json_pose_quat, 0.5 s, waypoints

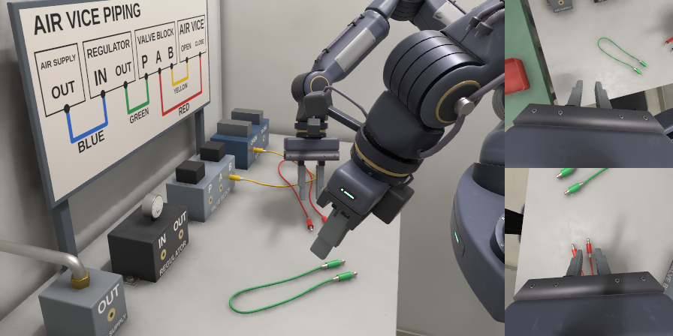R 464 1 76, -11 30 -95, 94 33 -1, 24. L 370 394 219, 37 -12 -92, -31 -95 0, 23. Base. Camera 314 859 515, 28 -87 -40, -95 -31 1
{"right": {"position": [0.464, 0.001, 0.076], "rotation": [0.135, -0.570, -0.805, -0.092], "gripper": 0.024}, "left": {"position": [0.370, 0.394, 0.219], "rotation": [0.030, 0.968, -0.155, 0.197], "gripper": 0.023}, "base": [0.000, 0.000, 0.000]}

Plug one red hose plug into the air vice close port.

{"right": {"position": [0.463, 0.003, 0.015], "rotation": [0.135, -0.567, -0.808, -0.091]}, "left": {"position": [0.371, 0.393, 0.219]}}
